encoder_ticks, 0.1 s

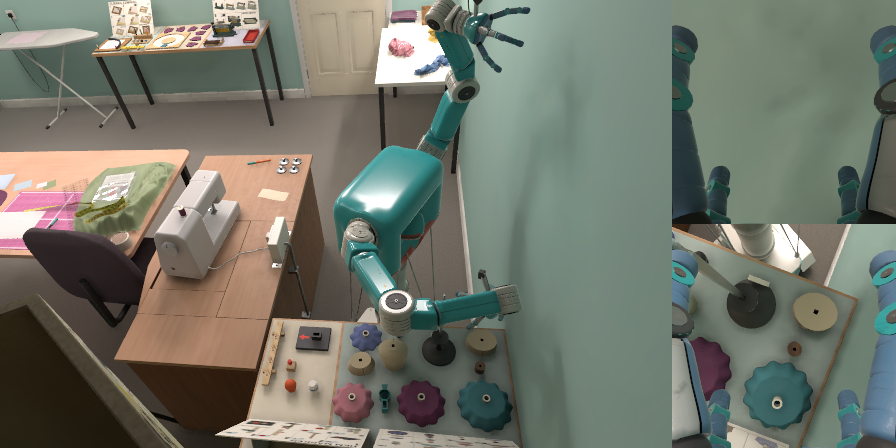R joints 86 60 -75 86 130 -92 41, 436 -208 1118, -39 35 -85, 92 13 -37, 126, tips 0 -73 123, 72 0 123, 0 72 123, -72 0 123. L joints 157 35 -38 45 -127 104 -32, 309 108 1799, 98 -14 -13, -6 -89 46, 126, tips 0 73 123, 73 0 123, 0 -73 123, -73 0 123. Torso joints 517. Base. Camera 643 -1059 2326, -47 54 -70, 82 57 -11
3027,2727,1194,3028,3522,1001,2516,126,0,-73,123,72,0,123,0,72,123,-72,0,123,3831,2442,1618,2561,601,3226,1689,126,0,73,123,73,0,123,0,-73,123,-73,0,123,517,0,0,2048

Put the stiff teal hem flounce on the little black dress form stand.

2977,2748,1194,3010,3533,1054,2542,126,0,-73,123,72,0,123,0,72,123,-72,0,123,3831,2442,1618,2561,601,3226,1689,126,0,73,123,73,0,123,0,-73,123,-73,0,123,517,0,0,2048
